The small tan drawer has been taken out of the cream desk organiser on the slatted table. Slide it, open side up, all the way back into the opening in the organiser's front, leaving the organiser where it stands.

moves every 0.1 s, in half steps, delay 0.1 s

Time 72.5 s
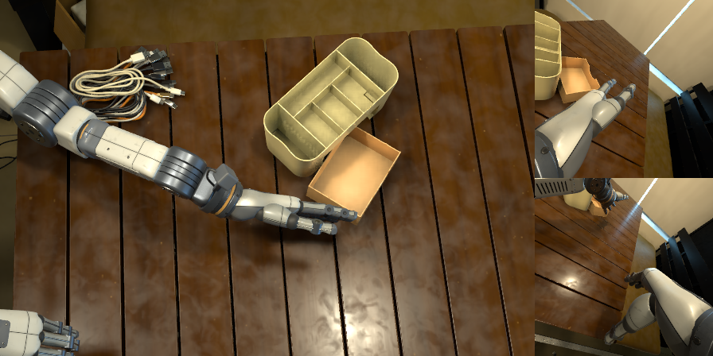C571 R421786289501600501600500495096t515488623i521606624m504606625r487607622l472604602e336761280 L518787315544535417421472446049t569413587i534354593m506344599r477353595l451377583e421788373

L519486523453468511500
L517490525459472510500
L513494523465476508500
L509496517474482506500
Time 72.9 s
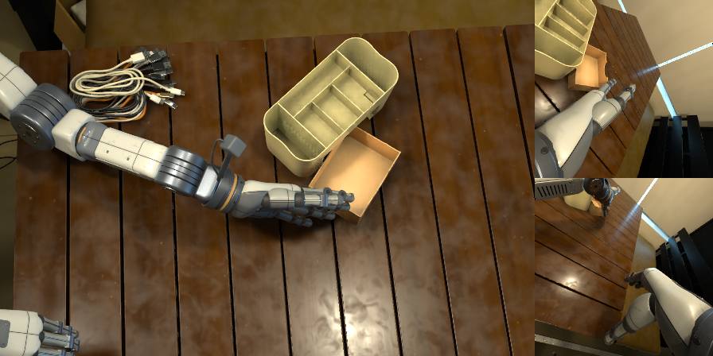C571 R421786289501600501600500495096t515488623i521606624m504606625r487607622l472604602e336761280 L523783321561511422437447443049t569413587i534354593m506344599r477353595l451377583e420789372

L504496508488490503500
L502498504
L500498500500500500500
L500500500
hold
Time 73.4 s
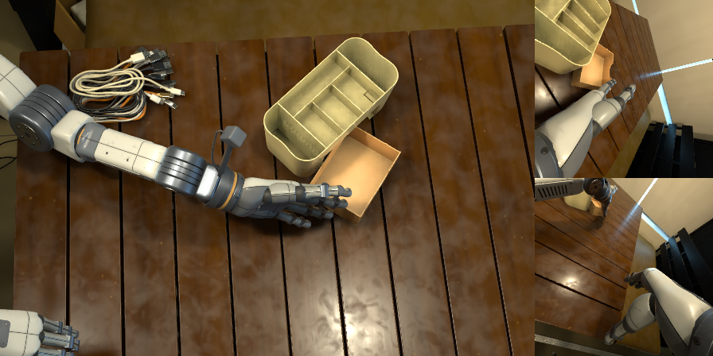C571 R421786289501600501600500495096t515488623i521606624m504606625r487607622l472604602e336761280 L524782323566506425441441444049t569413587i534354593m506344599r477353595l451377583e420789371

hold
L506506502
L512512507
L514516509
L510518507
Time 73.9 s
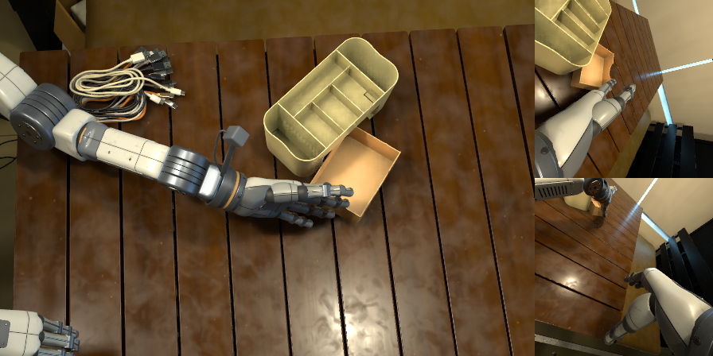C571 R421786289501600501600500495096t515488623i521606624m504606625r487607622l472604602e336761280 L525783324566506425441441444049t569413587i534354593m506344599r477353595l451377583e420789372

L506518506502500500500
L504518506504502500500
L502516504504502498500
L500512502504502498500
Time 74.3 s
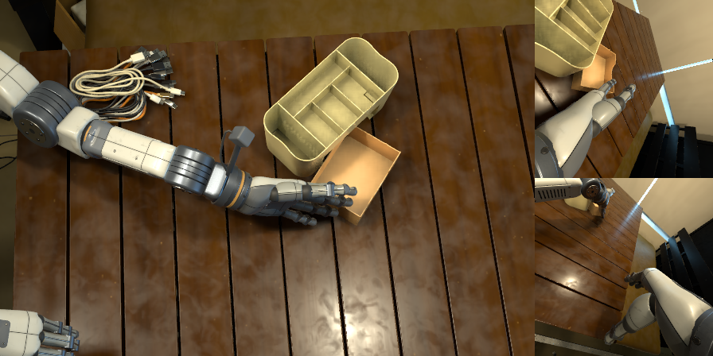C571 R421786289501600501600499495096t515488623i521606624m504606625r487607622l472604602e336761280 L526787325565507425441442444049t569413587i534354593m506344599r477353595l451377583e421790373

L500508500m499499498r500498498
hold
Lm497498497r500498497
hold
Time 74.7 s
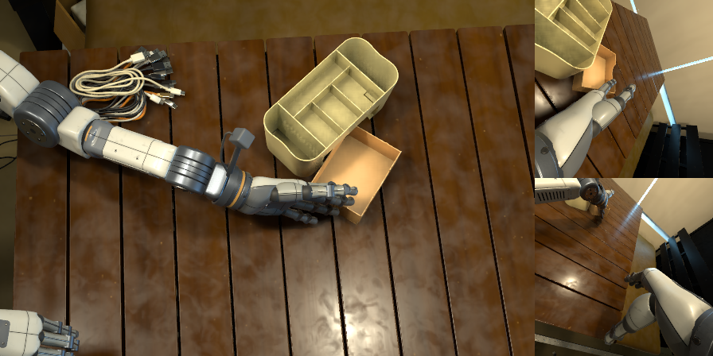C571 R421786289501600501600499495096t515488623i521606624m504606625r487607622l472604602e336761280 L526789325565508424440444443049t569413587i534354593m508345600r477353595l451377583e421791374

Lm496497495
Lr500498497
Lm495497495r500498497
Lm495497495
Lm495497494
Lm495497494r501498497
Lm495497493
L500504500498500502500m495497492
L502500504494498504500m495496492r502498498
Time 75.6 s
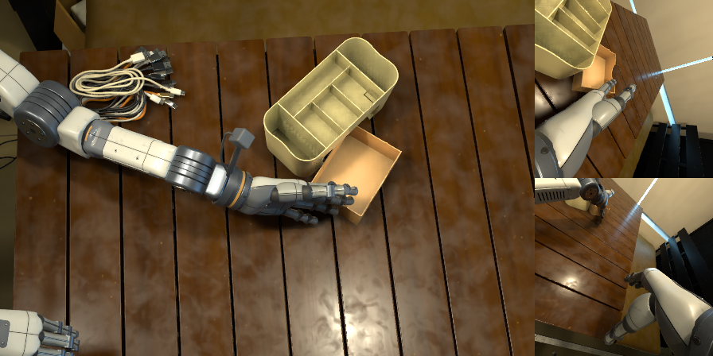C571 R421786289501600501600499495096t515488623i521606624m504606625r487607622l472604602e336761280 L526788325565508424440444443049t569413587i534354593m506343597r476352593l451377583e421790374

L506496508488496507500m495497492r502499499
L507492510486494507500m496497494r502499499
L507490510488494507500m497496494
L504496502498498502500m498501503
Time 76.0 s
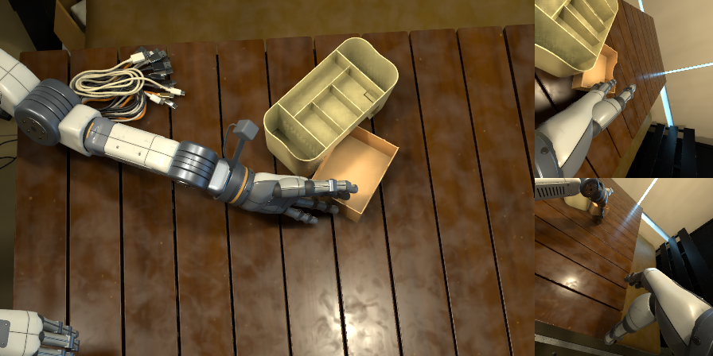C571 R421786289501600501600499495096t515488623i521606624m504606625r487607622l472604602e336761280 L528787327567504426444438446052t569413587i534354593m503339588r477351592l451377583e421789374

L500504494510500497500m499503506r501499500
L497510488518500493500m500506510
L495512486522502493500m501505508
L495512486522502493500m501503505r500499499
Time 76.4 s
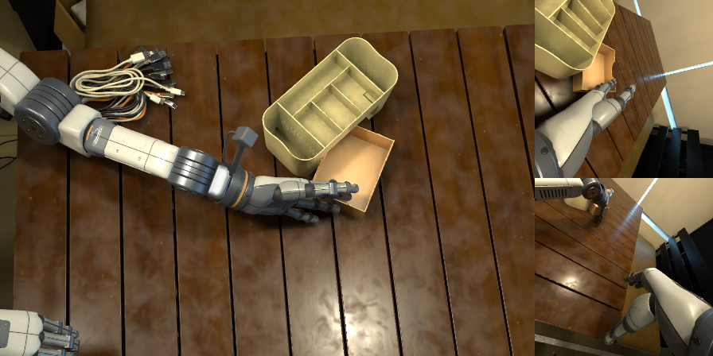C571 R421786289501600501600500495096t515488623i521606624m504606625r487607622l472604602e336761280 L528789325567509426442444441051t569413587i534354593m503341593r477352594l451377583e422788374

L495510488518502495500m501503505
L496506492512502497500
Lr501498497
Lm499502503
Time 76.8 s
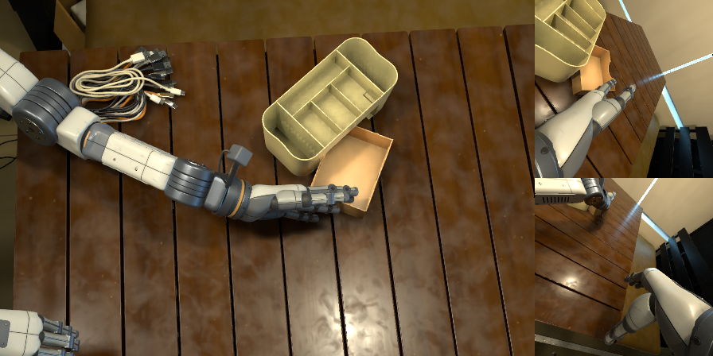C571 R421786289501600501600499495096t515488623i521606624m504606625r487607622l472604602e336761280 L527791323566516427440453435050t569413587i534354593m506342597r477353594l451377583e421787373

Lm499502503
Lr501496495
Lr501495494
hold
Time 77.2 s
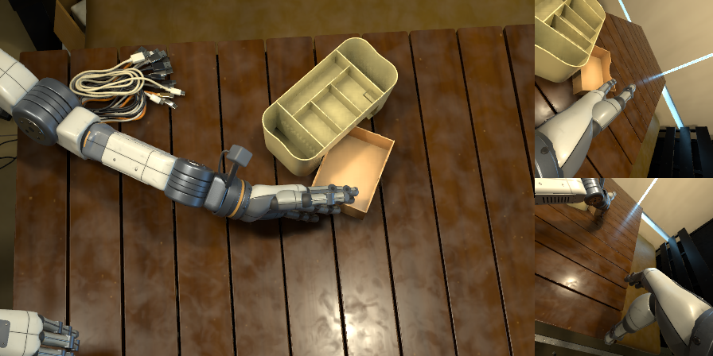C571 R421786289501600501600499495096t515488623i521606624m504606625r487607622l472604602e336761280 L527790323566516427440453435049t569413587i534354593m506343598r477353595l451377583e421787373

hold
hold
hold
L502502504
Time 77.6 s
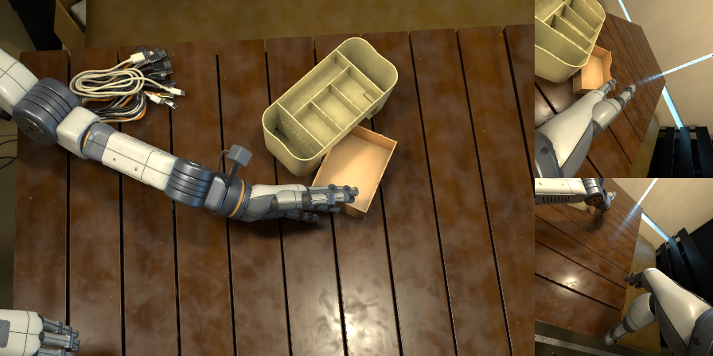C571 R421786289501600501600499495096t515488623i521606624m504606625r487607622l472604602e336761280 L527790323566516427440453435050t569413587i534354593m506343597r477352593l451377583e421787373

L504502508
L505502512
L507500516m497502502
L509500519
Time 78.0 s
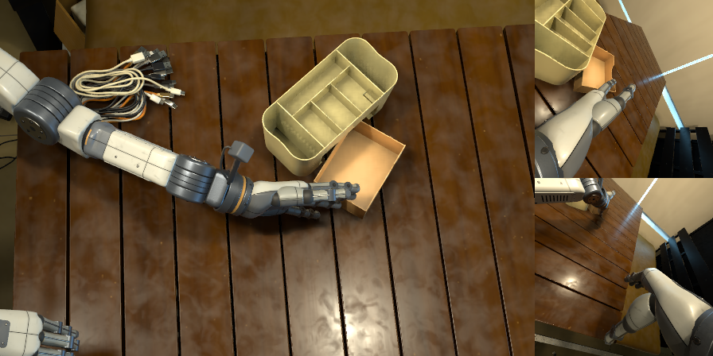C571 R421786289501600501600499495096t515488623i521606624m504606625r487607622l472604602e336761280 L527791325566516427440453435049t569413587i534354593m507343598r477352593l451377583e422787373

L507500516
L507500516
L507500514r501498498
L505500510
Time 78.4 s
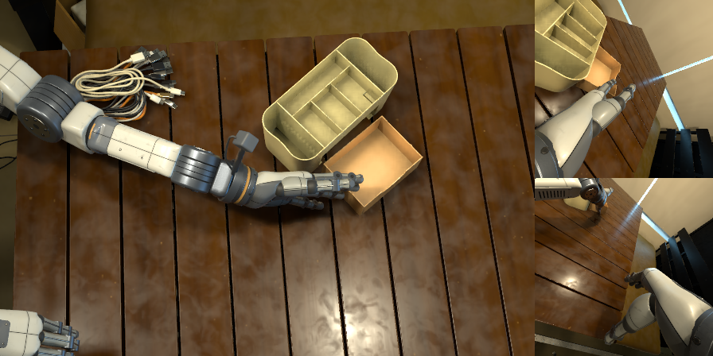C571 R421786289501600501600499495096t515488623i521606624m504606625r487607622l472604602e336761280 L529790329566516427440453435049t569413587i534354593m506344598r477351592l451377583e422788375

L504500506r501499499
L502500504m497500501
Lr501500500
hold
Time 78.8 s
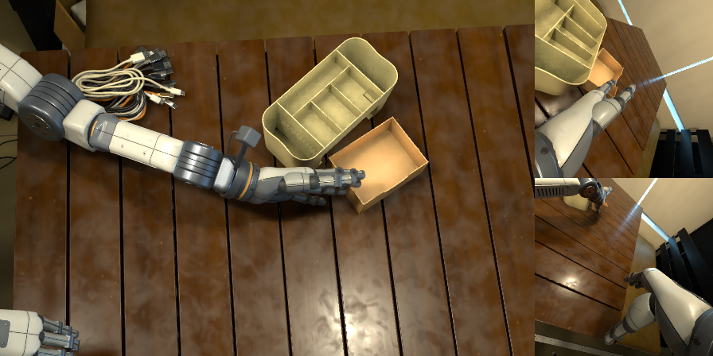C571 R421786289501600501600499495096t515488623i521606624m504606625r487607622l472604602e336761280 L530790330566516427440453435049t569413587i534354593m506343598r477351592l451377583e423789376

Lr501500500
Lm497500500r501500500
hold
Lr501500501
hold
L500500500498498500500
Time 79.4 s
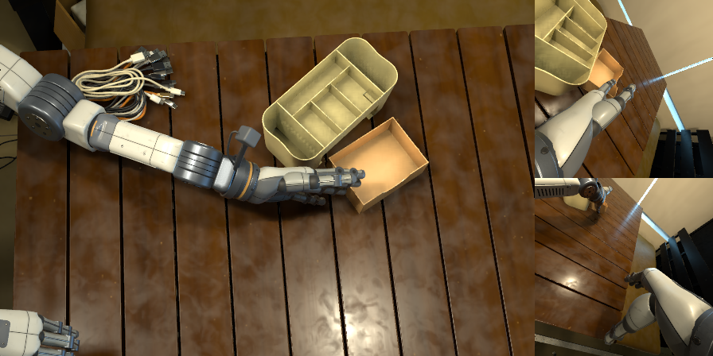C571 R421786289501600501600499495096t515488623i521606624m504606625r487607622l472604602e336761280 L530790330566516427440453435049t569413587i534354593m505343598r477351592l451377583e423789376

L504492506488494499500
L507486510476492499500m498500500
L509484515472490500500m499500499r501498498
L509486515472490500500r500498497
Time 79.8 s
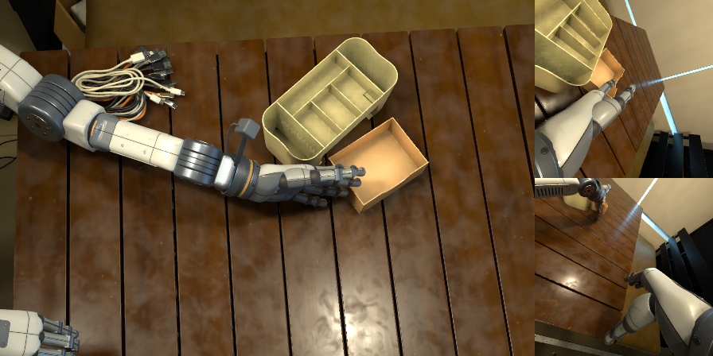C571 R421786289501600501600499495096t515488623i521606624m504606625r487607622l472604602e336761280 L531788332570507429442446438049t569413587i534354593m504343598r477353594l451377583e423789376

L509488513476490499500m500499498r500499498
L506494508482492499500m500497495
L498500498492498498500m500496493
L491506485504502496500m501496494r500500501
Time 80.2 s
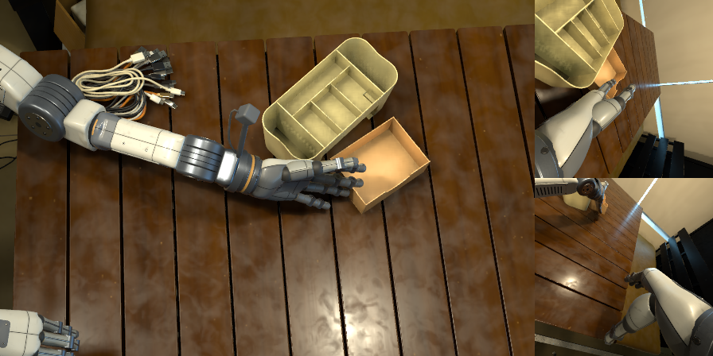C571 R421786289501600501600499495096t515488623i521606624m504606625r487607622l472604602e336761280 L532785335574496433446437444048t569413587i534354593m505345601r477352592l451377583e423789376

L485508477512502495500m501496494
L484510473514502493500m500496494
L484512473514502493500m500496494
L484514471516502493500m499497494
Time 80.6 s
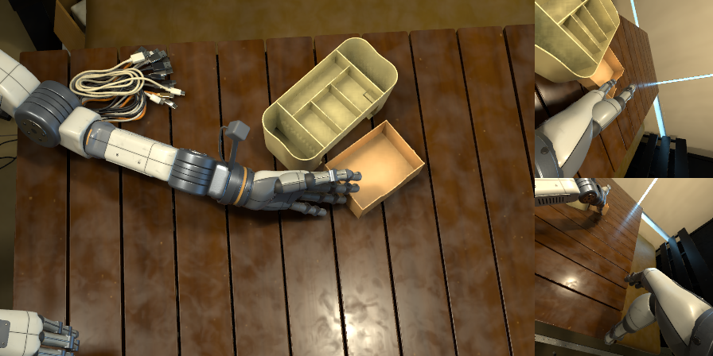C571 R421786289501600501600500495096t515488623i521606624m504606625r487607622l472604602e336761280 L529787330573498431442445440049t569413587i534354593m506343598r477352593l451377583e421792374

L484514473516502493500
L485510477512502495500m499498495
L493506486506502496500m499497494
Lm499497493
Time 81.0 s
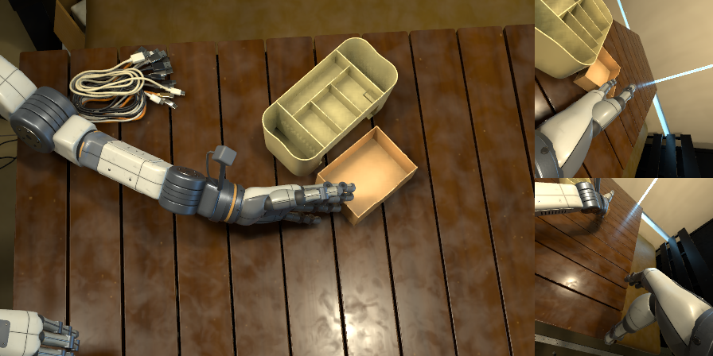C571 R421786289501600501600500495096t515488623i521606624m504606625r487607622l472604602e336761280 L526790324572503430439455435050t569413587i534354593m506342597r477352593l451377583e419793372

L500500500m498496492
Lm498496492
hold
Lm498497493
Lm498497493
Lm498497493
Lm498497493
L502490506496498506500
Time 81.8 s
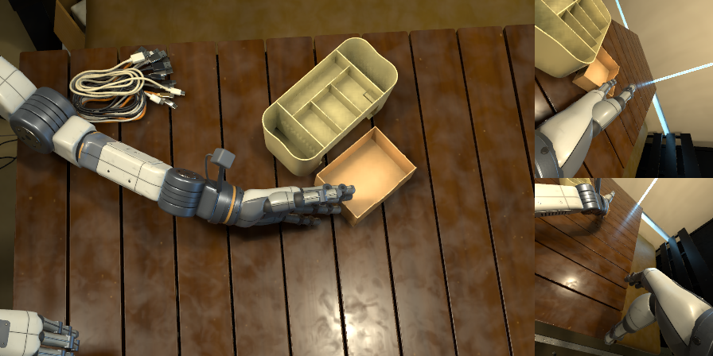C571 R421786289501600501600499495096t515488623i521606624m504606625r487607622l472604602e336761280 L526790324571502430438455435051t569413587i534354593m506340593r477352593l451377583e419793372

L503480514491494512500
L503476520487492515500
L504478526485492519500m501502503
L506484528483490519500m501504505
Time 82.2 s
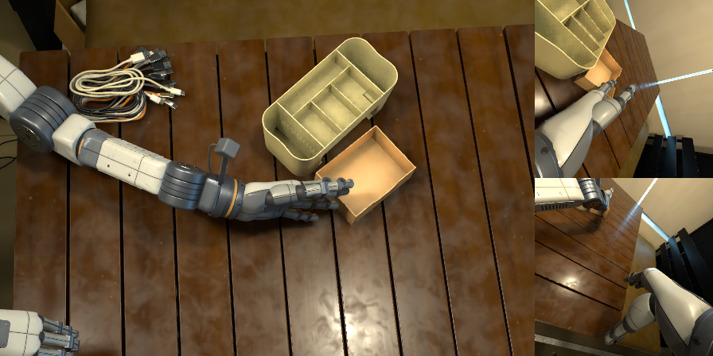C571 R421786289501600501600500495096t515488623i521606624m504606625r487607622l472604602e336761280 L526787327574504432444447436051t569413587i534354593m504339591r477352593l451377583e419791372

L506492528485490519500m501503505
L505498520489492515500
L503504512494496508500
L498504500
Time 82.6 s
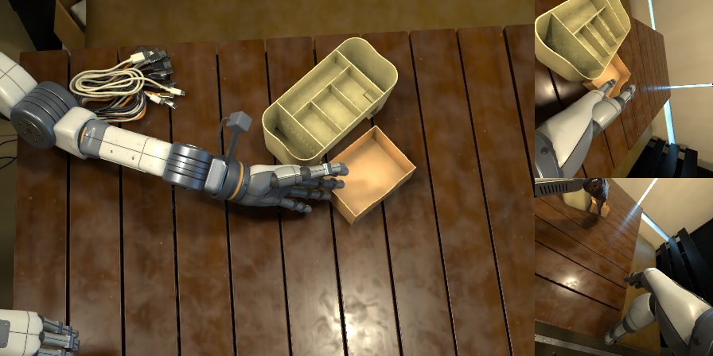C571 R421786289501600501600499495096t515488623i521606624m504606625r487607622l472604602e336761280 L528785332577507437456433439049t569413587i534354593m505344599r477352593l451377583e421787372

L492502492500500502500
L489498483
L487498479500502500500
L485500477500502500500
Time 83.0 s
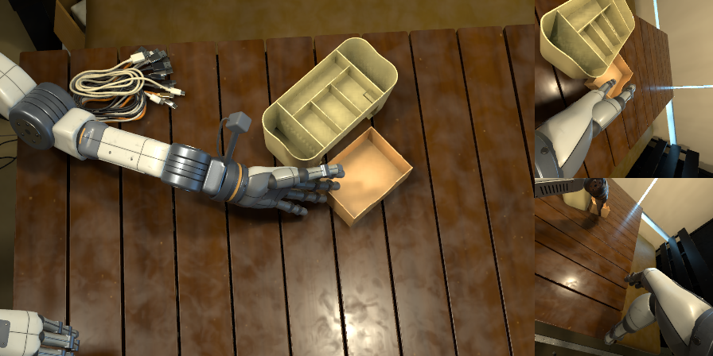C571 R421786289501600501600500495096t515488623i521606624m504606625r487607622l472604602e336761280 L527785331578507437458432440049t569413587i534354593m506343598r477352593l451377583e420787371

L485500477500502502500e496502498
L485500477
L485500481500502502500
L487500481
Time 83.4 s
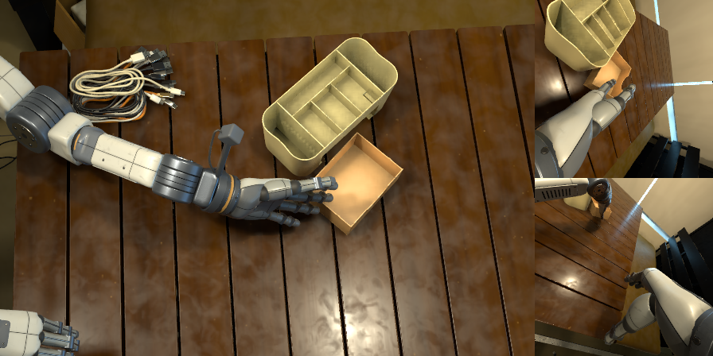C571 R421786289501600501600500495096t515488623i521606624m504606625r487607622l472604602e336762280 L524785326577508436458432441049t569413587i534354593m506343598r477352593l451377583e419787370

L491498485500502500500
L494486492
L494476492500502500500
L491480481502510494500
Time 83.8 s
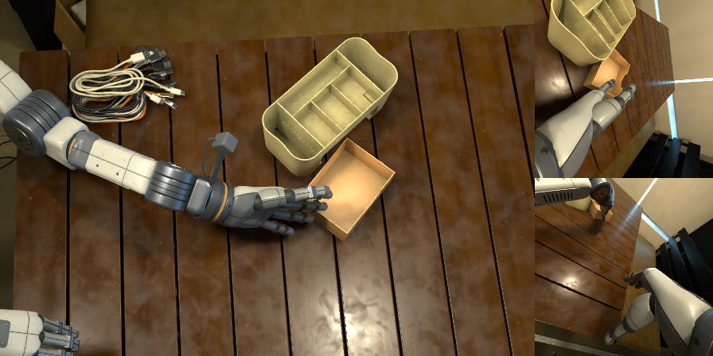C571 R421786289501600501600500495096t515488623i521606624m504606625r487607622l472604602e336762280 L521784323576508435457431441049t569413587i534354593m506343598r477352593l451377583e418787368

L488496469505520490500
L486514465507526486500
L484526463505526486500
L486532467505520488500
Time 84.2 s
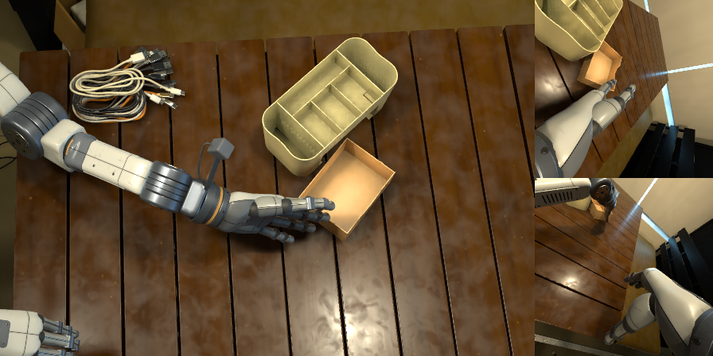C571 R421786289501600501600500495096t515488623i521606624m504606625r487607622l472604602e336762280 L519782317567506426446436445049t569413587i534354593m505343598r477352593l451377583e417789368

L489530475502514492500
L495520488502508496500
hold
hold
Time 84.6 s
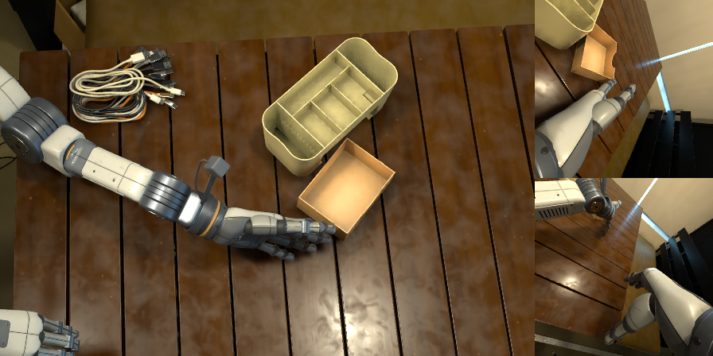C571 R421786289501600501600500495096t515488623i521606624m504606625r487607622l472604602e336762280 L516788311559504419436441451049t569413587i534354593m505343598r477352593l451377583e415794368

L506502506
L509502513
L513502517
L513502517500498500500
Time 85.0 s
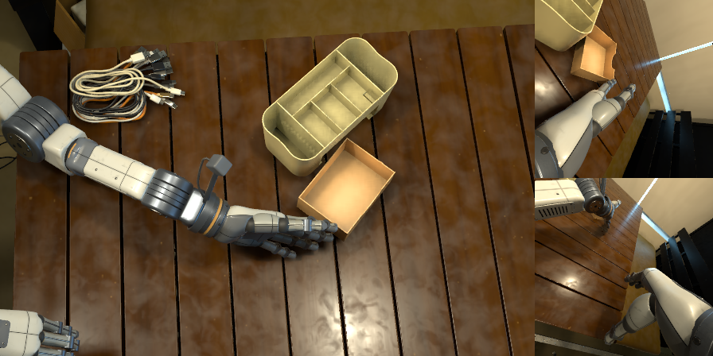C571 R421786289501600501600500495096t515488623i521606624m504606625r487607622l472604602e336762280 L517788313559504419436442450049t569413587i534354593m505343598r477352593l451377583e416794369

L515502519
L517502521500498498500
L517500523
L515502523500498498500
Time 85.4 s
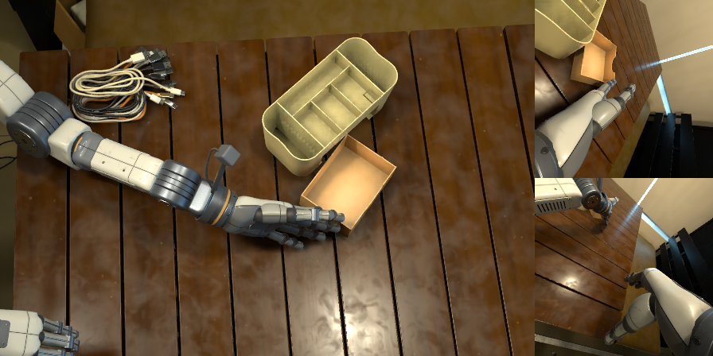C571 R421786289501600501600499495096t515488623i521606624m504606625r487607622l472604602e336762280 L520789317560504420436442450049t569413587i534354593m505343598r477352593l451377583e418794371

L515502523502498498500
L515502521
L513500517
L511500513
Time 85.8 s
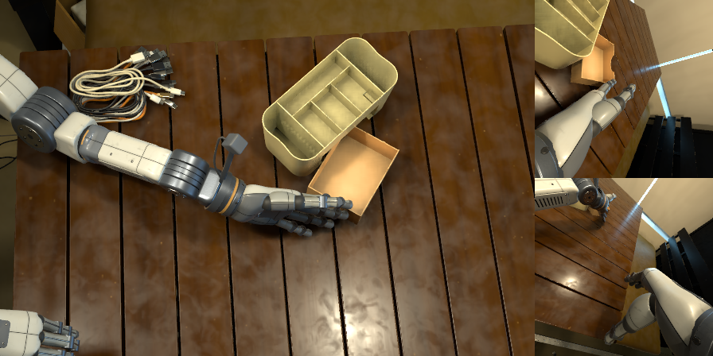C571 R421786289501600501600499495096t515488623i521606624m504606625r487607622l472604602e336762280 L523789322561503421436443449049t569413587i534354593m505343598r477352593l451377583e419794373

L508500508
hold
hold
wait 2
L500490498500496500500
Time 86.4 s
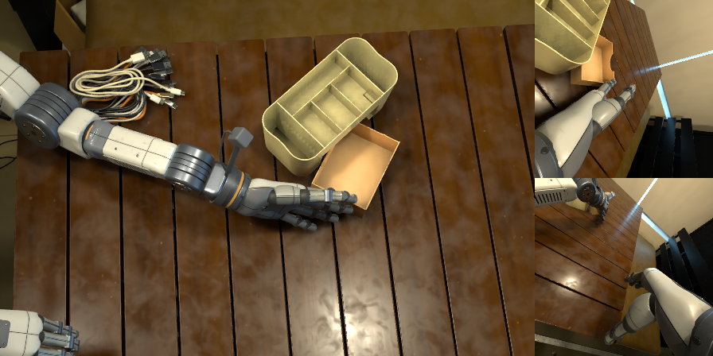C571 R421786289501600501600500495096t515488623i521606624m504606625r487607622l472604602e336762280 L525789324561504421436443449049t569413587i534354593m505343598r477352593l451377583e420794374

L500480500498494500500
L502476504496492500500
L507482510496488502500
L511488517496486502500
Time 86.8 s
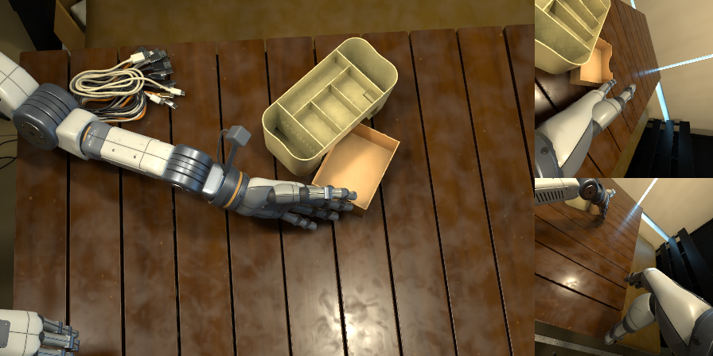C571 R421786289501600501600500495096t515488623i521606624m504606625r487607622l472604602e336762280 L525786324564502423438442447049t569413587i534354593m505343598r477352593l451377583e420792373

L513496521496486502500
L513504521496486502500
L511508517496488502500
L509506517
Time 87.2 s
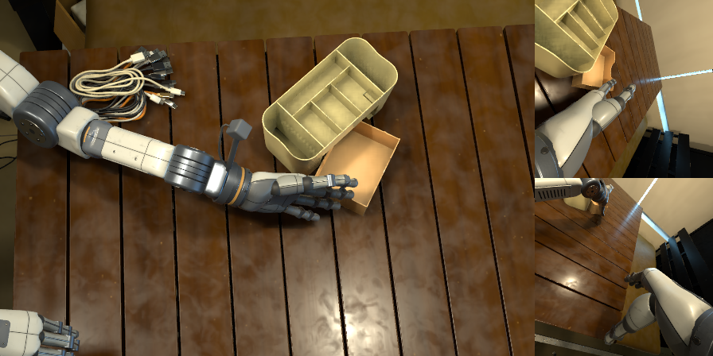C571 R421786289501600501600500495096t515488623i521606624m504606625r487607622l472604602e336762280 L528785328571501430445440443049t569413587i534354593m505343598r477352593l451377583e421789373

L509504519
L511504519
L511502521
L511500521
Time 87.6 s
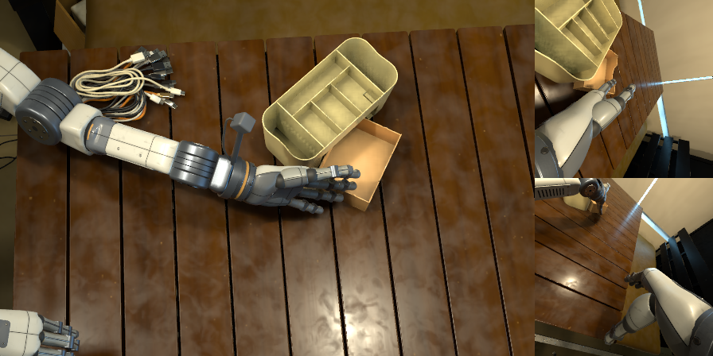C571 R421786289501600501600499495096t515488623i521606624m504606625r487607622l472604602e336762280 L530786332573501432446439442049t569413587i534354593m505343598r477352593l451377583e422790375

L509498517
L506498508
hold
hold
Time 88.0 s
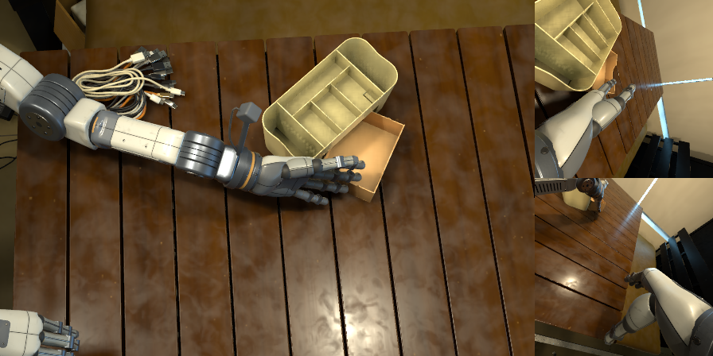C571 R421786289501600501600499495096t515488623i521606624m504606625r487607622l472604602e336762280 L532785335573501432446439442049t569413587i534354593m505343598r477352593l451377583e423789376

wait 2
L502504500500498500500
L504506500500496500500
L504504500
L502504500
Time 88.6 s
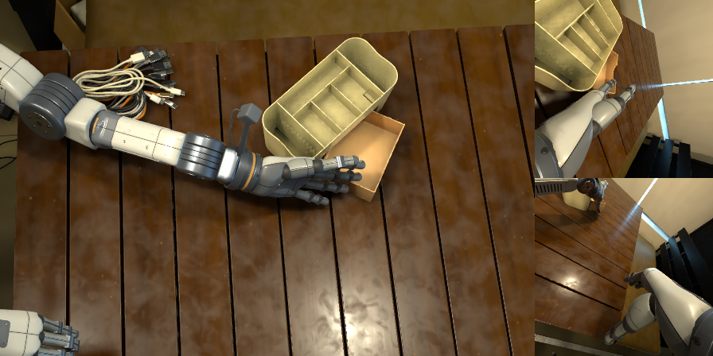C571 R421786289501600501600500495096t515488623i521606624m504606625r487607622l472604602e336762280 L532786336574501433447439441049t569413587i534354593m505343598r477352593l451377583e423789376

L498508494508500498500
L497512490516500497500
L497514486522502495500
L497514486524502495500
